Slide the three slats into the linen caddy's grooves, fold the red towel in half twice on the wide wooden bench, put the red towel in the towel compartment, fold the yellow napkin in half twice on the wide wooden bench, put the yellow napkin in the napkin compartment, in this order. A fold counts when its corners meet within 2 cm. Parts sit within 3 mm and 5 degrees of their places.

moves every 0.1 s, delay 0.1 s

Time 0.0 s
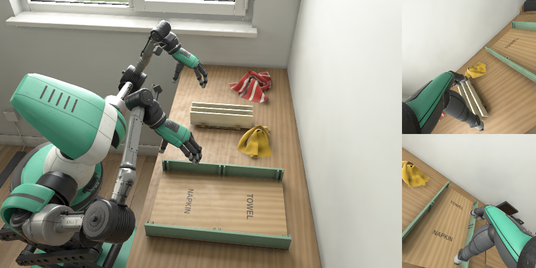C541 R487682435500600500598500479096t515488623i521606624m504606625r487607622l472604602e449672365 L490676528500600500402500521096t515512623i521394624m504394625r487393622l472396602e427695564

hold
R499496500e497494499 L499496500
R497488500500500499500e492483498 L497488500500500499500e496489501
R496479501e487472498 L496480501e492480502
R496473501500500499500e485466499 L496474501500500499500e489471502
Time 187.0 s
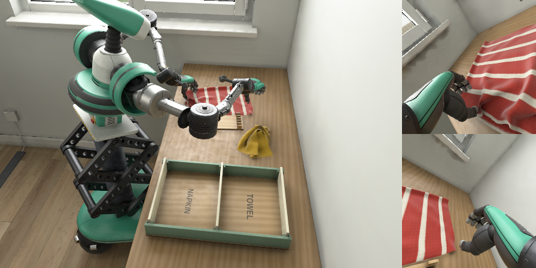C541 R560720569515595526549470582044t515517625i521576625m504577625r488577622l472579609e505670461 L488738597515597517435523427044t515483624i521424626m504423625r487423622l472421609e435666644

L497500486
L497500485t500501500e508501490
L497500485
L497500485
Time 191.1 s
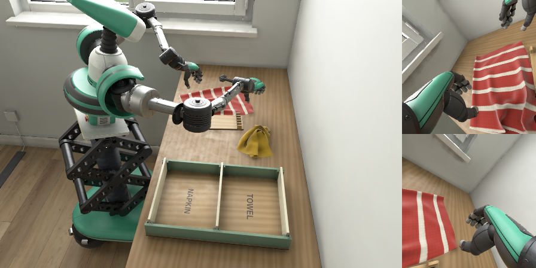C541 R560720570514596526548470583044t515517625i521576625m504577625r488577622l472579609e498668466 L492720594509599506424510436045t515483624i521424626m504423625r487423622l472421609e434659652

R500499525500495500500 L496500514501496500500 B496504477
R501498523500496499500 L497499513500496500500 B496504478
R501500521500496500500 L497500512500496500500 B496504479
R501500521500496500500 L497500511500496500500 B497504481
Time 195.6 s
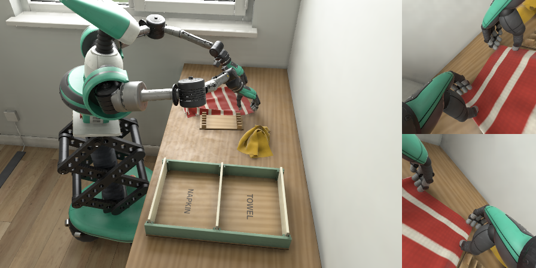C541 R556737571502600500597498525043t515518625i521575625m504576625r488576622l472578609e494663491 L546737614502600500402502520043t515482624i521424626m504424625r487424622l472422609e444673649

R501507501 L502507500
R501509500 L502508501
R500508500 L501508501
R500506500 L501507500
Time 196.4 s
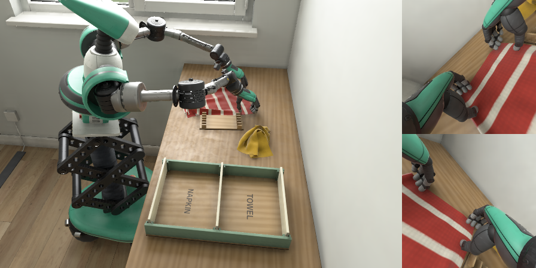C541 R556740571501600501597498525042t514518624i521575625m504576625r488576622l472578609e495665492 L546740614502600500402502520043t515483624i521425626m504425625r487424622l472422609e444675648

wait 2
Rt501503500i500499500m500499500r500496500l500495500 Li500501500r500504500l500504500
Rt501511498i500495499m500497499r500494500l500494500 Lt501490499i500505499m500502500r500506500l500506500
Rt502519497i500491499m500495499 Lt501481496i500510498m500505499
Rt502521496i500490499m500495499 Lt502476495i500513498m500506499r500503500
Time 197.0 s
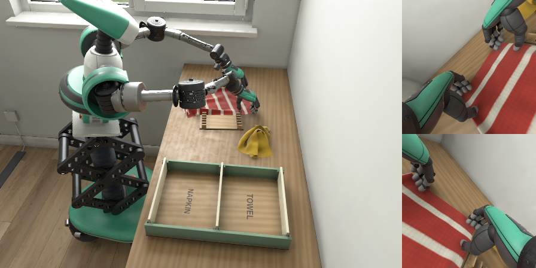C541 R556740571501600501597499525036t515522624i521573625m504574625r488571622l472573609e495665492 L546740614502600500402502520038t515479624i521427625m504425625r487428622l472427609e444675648

Rt502521494i500489498m500493499r500497500l500497500 Lt502476493i500514497m500508498r500503500l500503500
Rt501511497r500495500l500495500 Lt501487496i500510498m500507499r500505500l500504500
Rt500501500i500496499m500496500r500494500l501494500 Lt500499500i500505499m500504500r500506500l500506500
Rt499494503i500499501r500495500l501495500 Lt499507503i500501501m500502501r500506500l500506500
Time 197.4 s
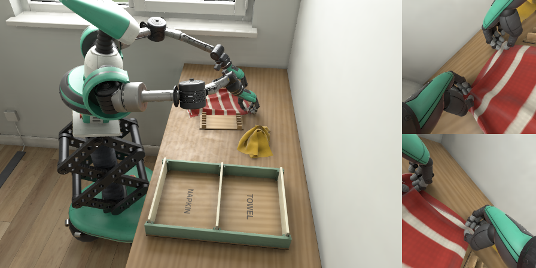C541 R556741571502600501597498525006t517543619i521562623m504566623r488567622l472569609e495666492 L547741614502600500402502521003t517455618i521439623m504434623r488433622l472431609e445675648

Rt499493503i500501501m500500501 Lt499508504i500500501
Rt499492503i500502501m500501501r500500499l499500500 Lt499509503i500498501m500499501r500501500l500501500
Rt499490502i500505501m500502501r500504500l500504500 Lt499511503i500494501m500497501r500496500l500496500
Rt499488502i500506501m500503501r500506500l500506500 Lt499512503i500492502m500496502r500493500l500493500
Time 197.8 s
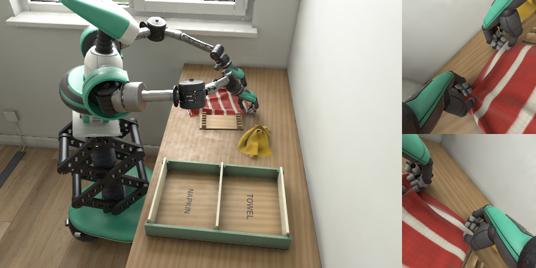C541 R556741571502600501597498525014t515535622i521563624m504566624r488564621l472566609e495666492 L547741614503600500402503521014t515466622i521438624m504434624r487436622l472434610e444675648

Rt499488502i500506501m500503501 Lt500511503i500492502
Rt500489502i500505501m500503501r500503500 Lt500509502i500493502m500497502
Rt500491502i500504501 Lt500508501i500494501m500497501
Rt500492502i500503501 Lt500508501i500495501
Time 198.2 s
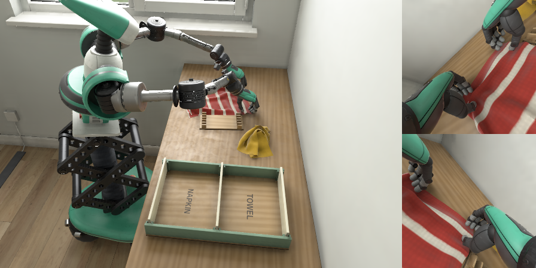C541 R556740571502600501597498525026t515527624i521568625m504569625r488569622l473571609e495665492 L546740614503600500402503521025t515472624i521433625m504432625r487430622l472429609e444675648

Rt500492502 Lt500508501i501495501m500497501
hold
Rt500499501i500498500m500497500r500498500l500498500 Lt500502500i500499500m500499500r500503500l500503500
Rt500506498i500496499m500498499r500494500l500494500 Lt500494499i500503499m500501499r500507500l500506500
Rt501513497i500492498m500496499r500494500 Lt501488497i500506498m500503499
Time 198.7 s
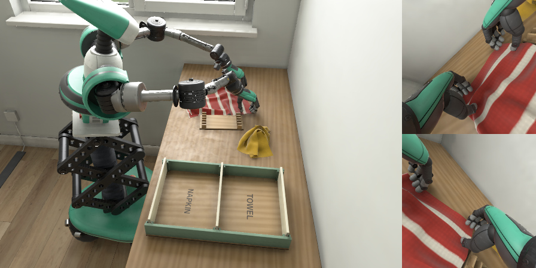C541 R556740571502600501597498525028t515525625i521569626m504568625r488567622l472569609e495665492 L546740614502600500402502521029t515475624i521431625m504432625r487433622l472431610e444675648

Rt501515496i500492498m500497499r500495500l500495500 Lt502483496i500509498m500504499
Rt501510498 Lt502484495i500509498m500504499
Rt500504499i500498500 Lt501491498l500501500
Rt499498501r500498500l500499500 Lt500499500i500502500r500501500l500502500
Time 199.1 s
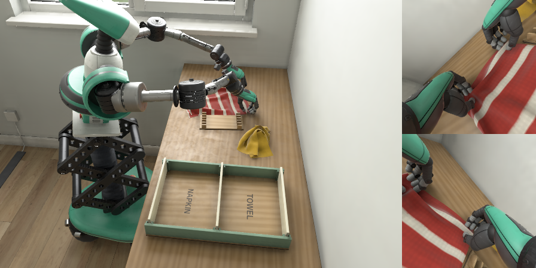C541 R556741571502600501597498525010t516538622i521562624m504565624r488563622l472564609e495666492 L547741614502600500402502521006t517459620i521439623m504436624r488437622l472434610e444675648

Rt499496502i500501501l500499500 Lt499505502i500500501m500501501r500502500l500503500
Ri500500501r500498500l500498500 Lt499506502i500499501
Lr500502500
Rt500499500i500499500m500498500r500498500l500498500 Lt500501501i499500500m500501500r500502500l500501500
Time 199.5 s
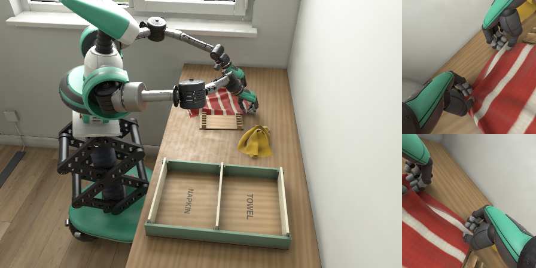C541 R556740571502600501597498525012t516536623i521562625m504565624r488561622l472563609e495665492 L547741614503600500402503521009t516462622i521440624m504436624r488439622l472437609e444675648

Rt500505499i500496499m500497500 L500504501t500493498i499503499m500503499l500501500
Rt501508497i500494498m500496499 Lt501487496i500507498m500504499
Rt502516494i499490497m500495499l500499500 Lt502479491i500511496m500507498r500501500l500501500
Rt502520491i499488496m500493498r500499500 Lt503478489i500513495m500507498r500501500l500502500
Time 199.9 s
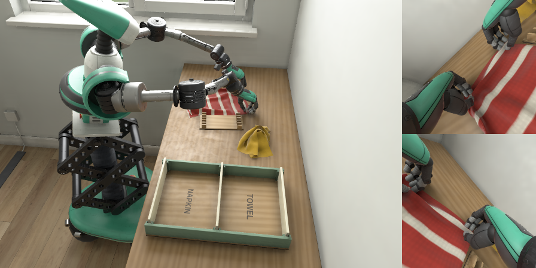C541 R556741571502600501597498525004t516541621i521559624m504561624r488559622l472561609e495666492 L547741614502600500402503521000t516456620i521442623m504440623r488441622l472438609e445675648

Rt503524487i499485494m500493497l500499500 Lt503478488i499515494m500507498r500502500
Rt503526486i499483493m500492497r500498500l500499500 Lt503477487i499517494m500506498r500503500l500502500
Rt504527485i499482493m501492497l500498500 Lt503476486i498518493l500502500
Ri499481493 Lt503475486i498519493m500506498r500503500l500502500
Rt504528484i499480492m501491497r500498500l500498500 Lt504475485i498520492m500506498l500503500
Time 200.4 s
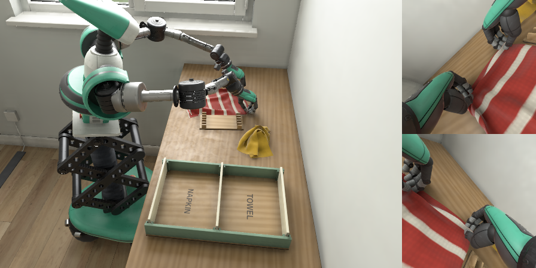C541 R556741571502600501597498525000t516544621i521559624m505559624r488557622l472559609e495666492 L547741614502600499402502521000t515453620i519441624m504445622r487443622l472441609e445675648

Rm500490497 Lt505475485m501507498r500503500
Ri499479491m500490496r500498500l500498500 Lt506474485i502521492l500502500
Rt504529483m500490496r500498500
Ri501478491 Lt506473484i504522491m501507498r500502499l500502500
hold
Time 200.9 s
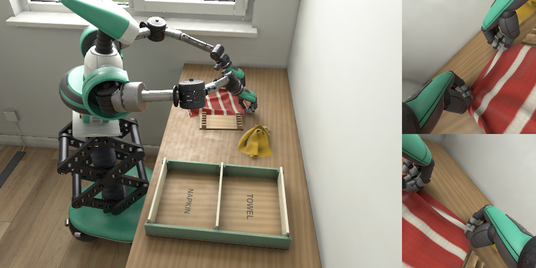C541 R556741571502600501597498526000t515545621i517559624m504559624r488555622l472557609e495666492 L547740613503600499402503521000t515453620i517442625m504446623r487446622l472444610e445675648

Rm501489496l501499500
Rr500499500 Lt506472484m501507497r500501500
Rt504530483i499478491
R500502500m500489495l500499500 L499503502
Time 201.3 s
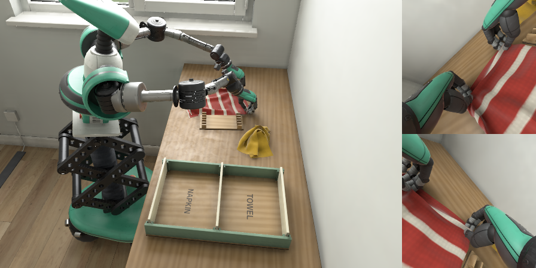C541 R556740571502600501597498525000t517545621i521559625m505558625r488553622l473556609e495665492 L547740614503600499402503521000t515453621i517442625m504446623r487448621l472446609e445675648

R500501500 L499501501t506472483i503523490m501508497r500501500l500501500
R500497501t503531482i496477490m500488495r500499500l500499500 L499497501
R499492501l500499500 L499492502
R497488501 L498488503t505471483i502524490
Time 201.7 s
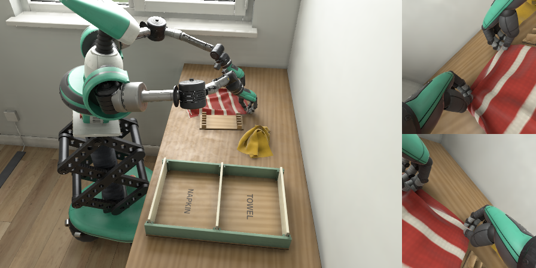C541 R556739571502600500597498525000t518545622i524559626m505558626r488553622l473555609e495665491 L546739614502600500402502520000t515453621i518442625m504446624r487449621l472446609e444674649

R496486502500500499500t503532481m500487494r500499500l500499500 L497485502500500499500m501508496r500501500
R496486502500500498500i496476489 L496485502499500498500m501509496l500501500e494491506
R496486502500500498500 L496486502499500498500t504471482i500525489
R496487503501500498500r500499500l500499500 L496487504500500498500t504471482r500501500
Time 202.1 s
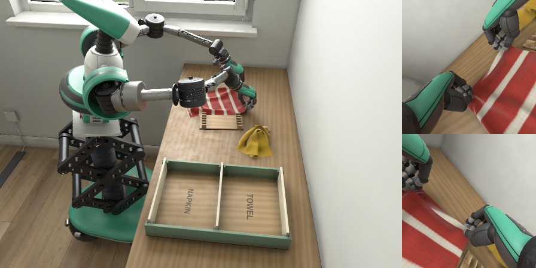C541 R554733572504600501597496525000t516545622i520559626m504558626r488552622l473554609e494662490 L545733615504600499402504520000t516452621i520442626m505446625r487449621l472447610e442671651

R496487503501500498500 L495488503500500498500m500510495l501501500
R495487503500500498500e499490500 L496486503499499497500
R495487503500500497500 L496487502
R495488503 L495489502499499498500t504470481
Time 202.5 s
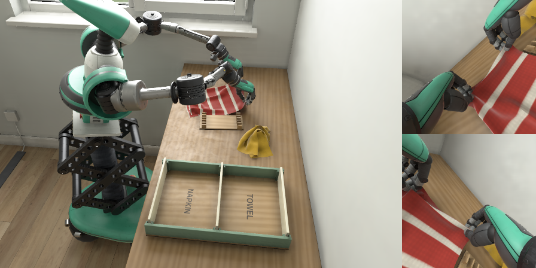C541 R552727574508600501596492525000t516545622i519559626m504558626r488551622l472553609e494658490 L543727616508600498402508519000t516453621i520443626m504448624r487450621l473448610e439670655

R497488502501500498500 L496488502
R497493501 L497492502500500499500
R498496500 L498496501e498495501
R499498500
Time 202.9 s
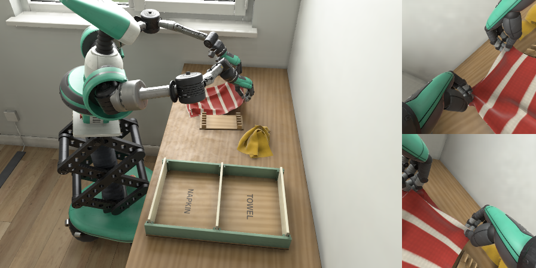C541 R552724574509600502596490525000t516545622i519559626m504558626r488551622l472553609e493657489 L542724617509600498402510519000t516452621i520443626m504448624r487450621l473448610e437668656

Ri500475489 L500499500
hold
R500500500
Rm501487494
hold
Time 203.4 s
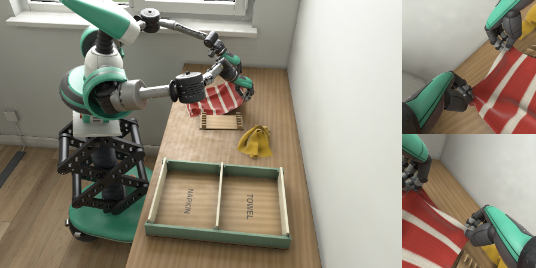C541 R552724574509600502596490525000t517545622i521559626m504558626r488551622l472553609e493657489 L542724617509600498402510519000t516453621i520443626m504448624r487450621l473448610e437667656

R499499501
R498497502500501499500 L498497502500500499500
R497494504 L497493504
R494489507501501498500 L495488508499500498500
R492484510501501498500 L493484510499501498500
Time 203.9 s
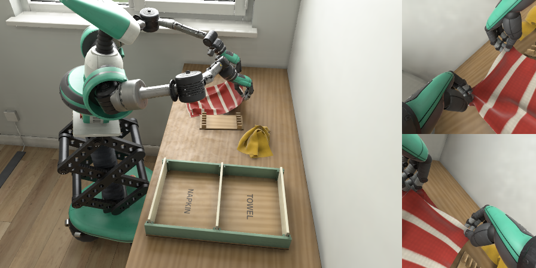C541 R550721576511599503596489524000t517545622i521559626m504558626r488551622l472553609e493656490 L541721619511599498402511519000t516453621i520443626m504448624r487450621l473448610e434667658

R491480512500501497500 L492481513499501497500
R490478513500502497500 L491480514499501497500
R489478513500502497500 L490479514499501497500
R488478513501502497500e497487509 L490478514500501497500
